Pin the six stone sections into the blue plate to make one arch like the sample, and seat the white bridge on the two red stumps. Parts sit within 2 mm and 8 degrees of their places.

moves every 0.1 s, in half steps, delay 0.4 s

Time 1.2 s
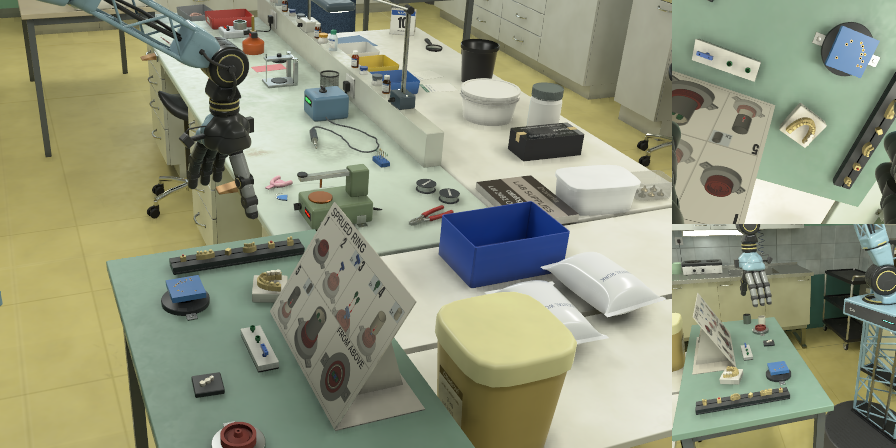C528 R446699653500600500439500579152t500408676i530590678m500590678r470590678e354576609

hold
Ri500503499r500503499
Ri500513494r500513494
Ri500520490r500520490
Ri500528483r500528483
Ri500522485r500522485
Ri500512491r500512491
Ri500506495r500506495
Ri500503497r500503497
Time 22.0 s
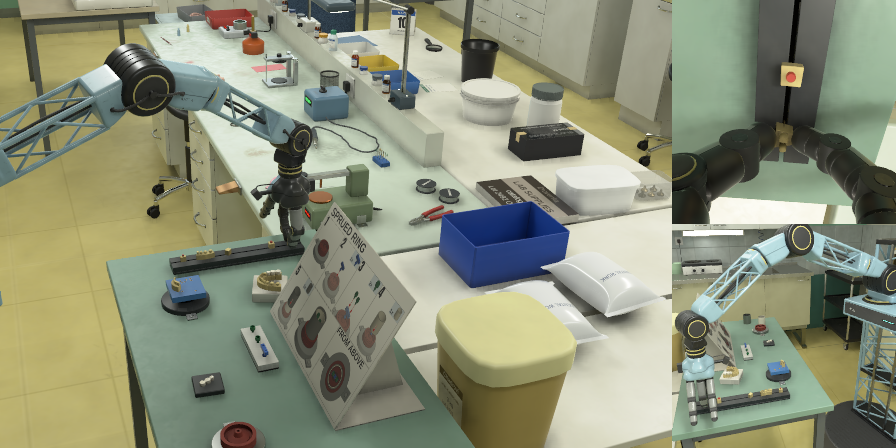C528 R475770735500600500461500592011t500482677i530622659m500516679r470625657e402645666

Rr500495504
Ri500501499
Rr500497502
Rr500499500
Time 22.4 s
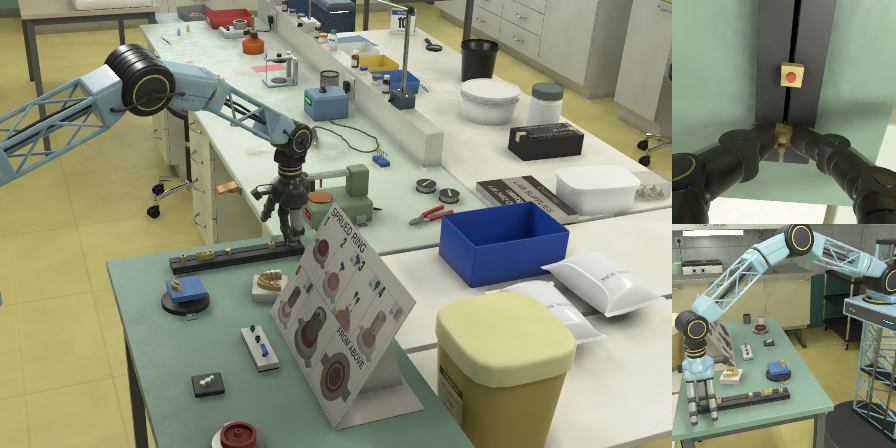C528 R475770735500600500461500592009t500482676i530613666m500515678r470618663e402645666

hold
Rr500498501
Rr500495503
R500494500r500494504
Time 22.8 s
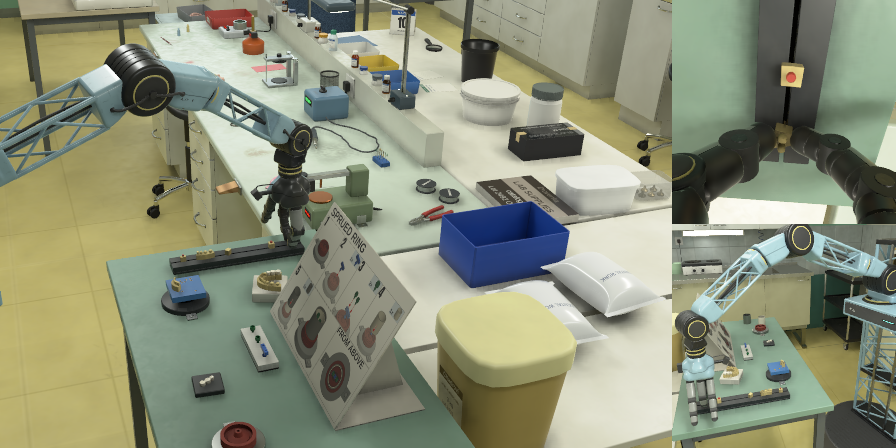C528 R475770735500600500461500592009t500482676i530611669m500515678r470612667e402645666

R500486500500502500500
R499474499500512500500
R497464497500524500500
R490448490500540500500
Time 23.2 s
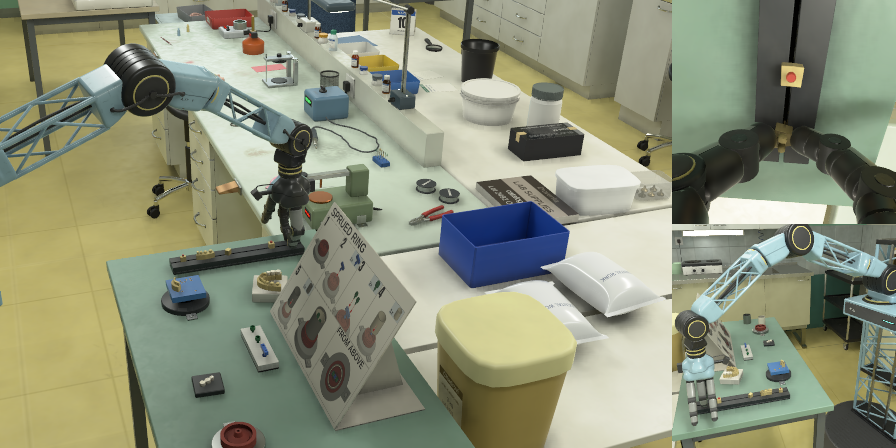C528 R475770735500600500461500592009t500482676i530610669m500515678r470609669e402645666

R481438480500552500500
R464442465499558501500
R453454456499558501500
R446470449499560501500
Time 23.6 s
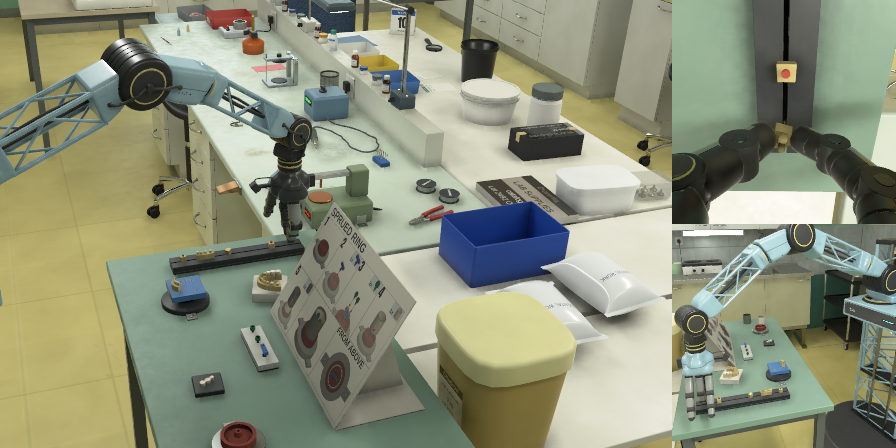C528 R475765735500600500471500596009t500482676i530610669m500515678r470606671e401642665

R443478446499560501500
R441488443499560501500
R442492445499558501500
R441496443499560501500
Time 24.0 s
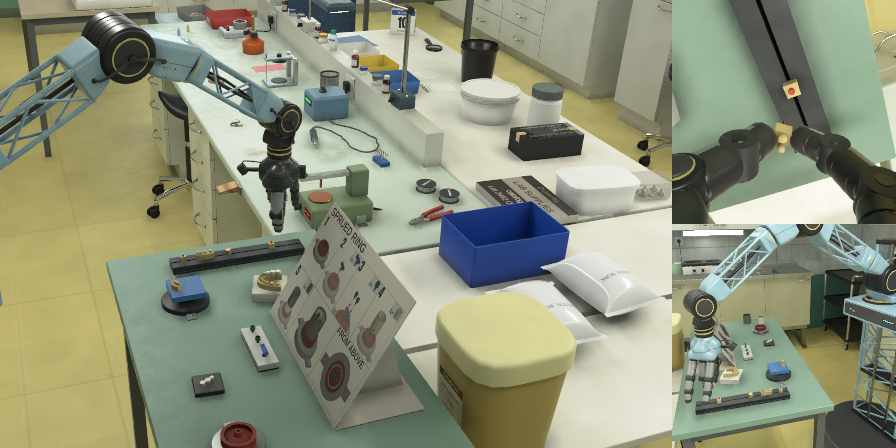C528 R468755728500600500511500599009t500482676i530610669m500515678r470606671e394628663

R442498442499560501500
R441500443500560503500
R442500445500558503500
R442498445499558501500
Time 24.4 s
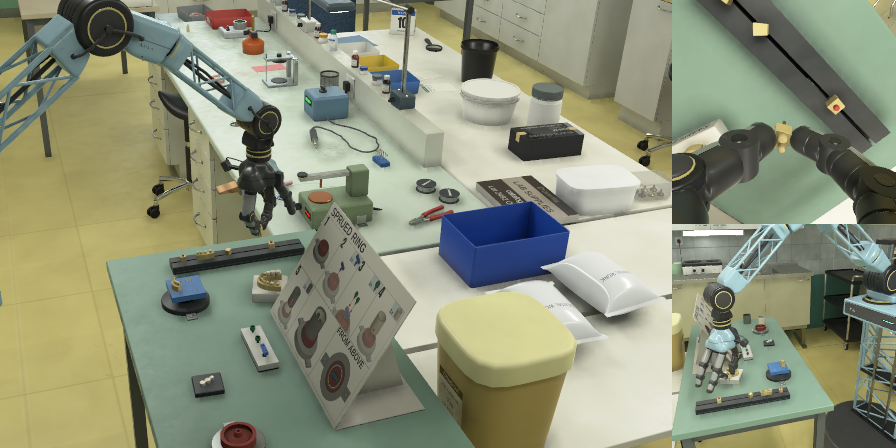C528 R456752717500600500551500586009t500482676i530610669m500515678r470606671e385614661

R441498443499560501500
R441498443499560501500
R442500442499560501500
R442500445499558501500
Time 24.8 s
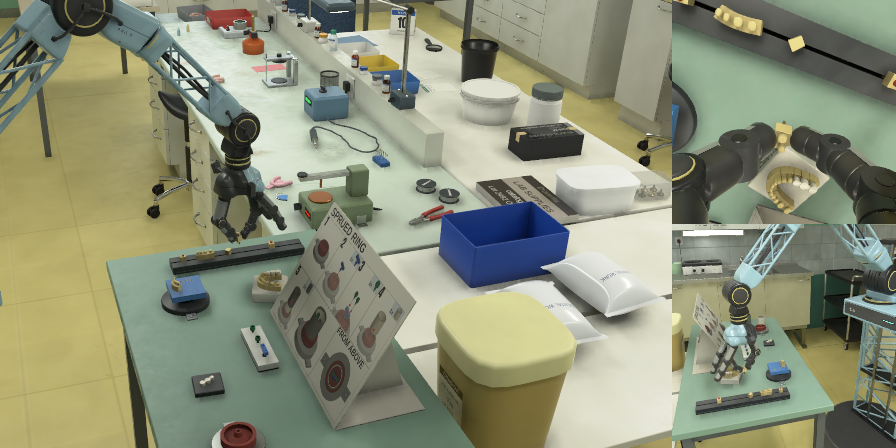C528 R444752705499600500582501558009t500482676i530610669m500515678r470606671e376605659

R439500445500558503500
R441502443500560503500
R442504442499560501500
R442508445499558501500
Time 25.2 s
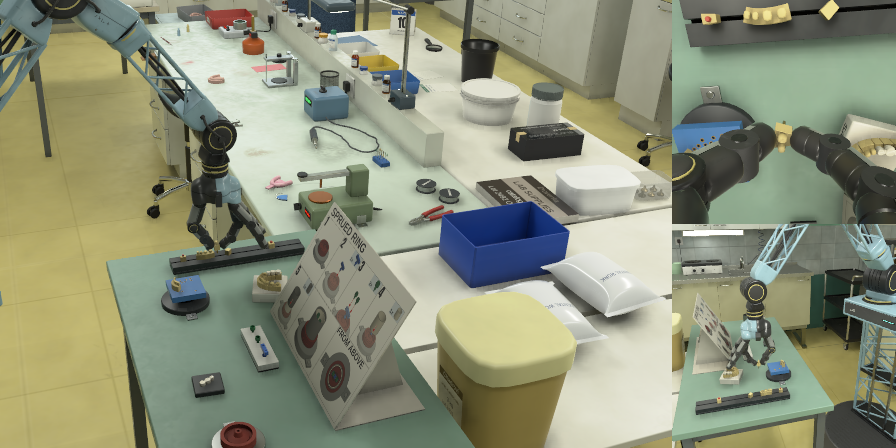C528 R432752694499600501598501519009t500482676i530610669m500515678r470606671e367597658

R446514449499556501500
R463522461500546500500
R476526478500534500500
R489524491499518501500
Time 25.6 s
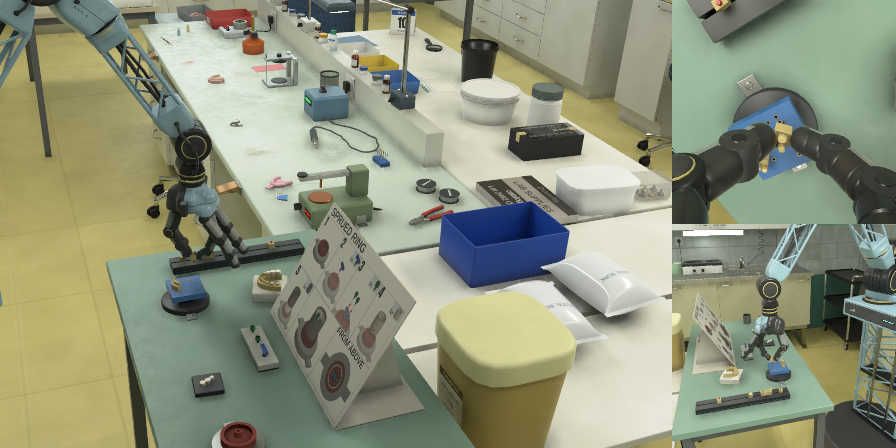C528 R421753683498600501597502477009t500482676i530610669m500515678r470606671e360591655

R497516497
R500508500
hold
R500502500
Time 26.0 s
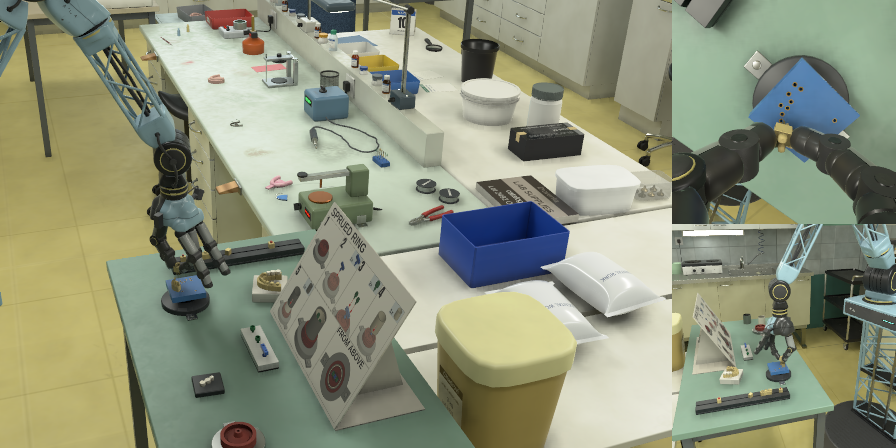C528 R413757676499600502586502449009t500482676i530610669m500515678r470606671e357590655

hold
hold
hold
hold
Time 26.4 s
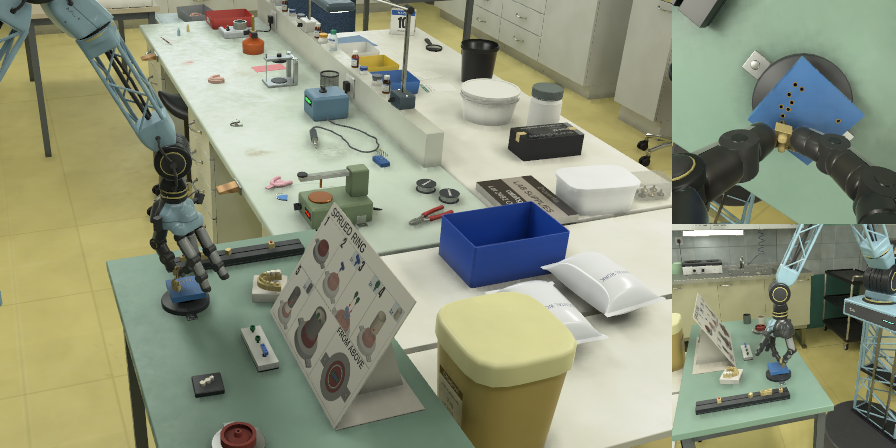C528 R413759676498600502586502449009t500482676i530610669m500515678r470606671e358591657

R500500503500502503500
R500504503498506504500
R500508503
R500510500
R500510500e505508509
R500510500e504506507
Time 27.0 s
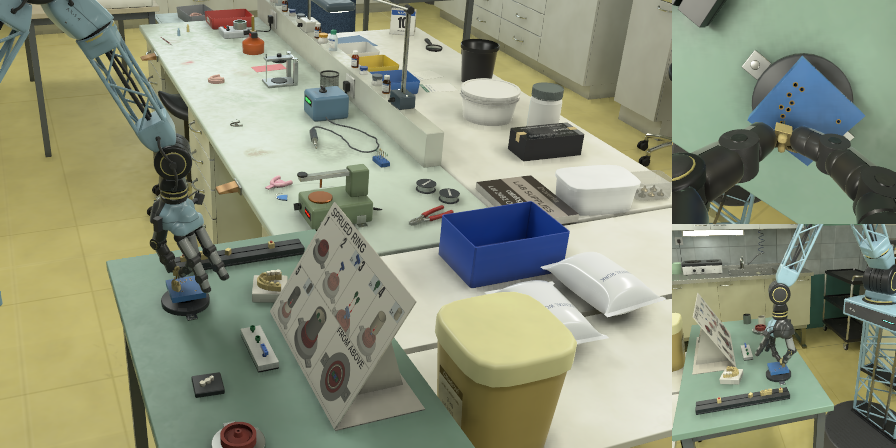C528 R413759676498600502586503448009t500482676i530610669m500515678r470606671e358591657

R500508500e504506504
R499504499e503502500
R500502497e503502500
Re503500500
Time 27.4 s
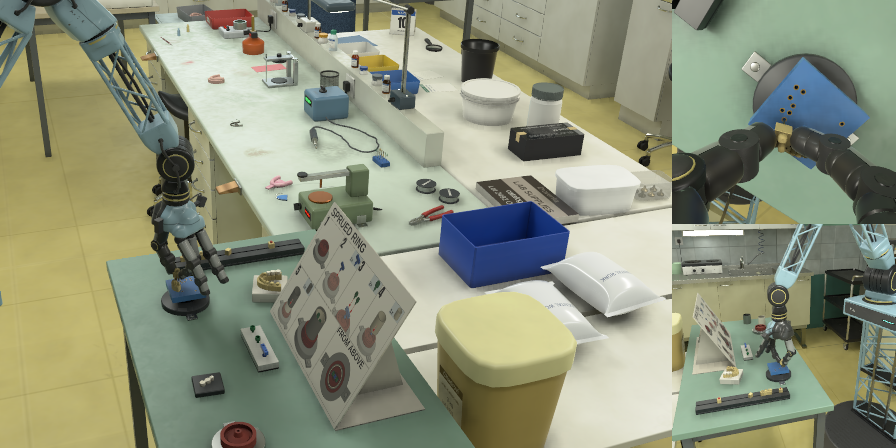C528 R413761676496600501584504446009t500482676i530610669m500515678r470606671e359593659

R500502500
R499502499
R499504499t500506498i500504497m500494498r500499500
R500506500
